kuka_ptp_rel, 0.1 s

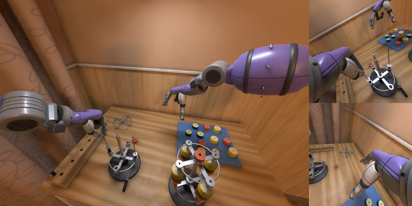R joints 127 43 -121 100 -73 35 -157, 510 -81 223, -14 22 -97, 85 53 0, 96, tips 15 -12 123, 24 104 125, 6 106 125, -10 40 66. L joints -24 111 26 132 71 -31 50, 399 193 195, 0 -19 -98, -93 37 -7, 0, tips 15 -39 124, 17 -53 126, 7 -44 66, -10 -42 58. Torso joints 517. Base. Camera 118 0 531, 82 0 -57, 0 -100 0

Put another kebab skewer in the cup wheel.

L: PTP_REL {A1 -0.36, A2 0.09, A3 0.08, A4 -0.01, A5 -0.52, A6 0.15, A7 0.42}
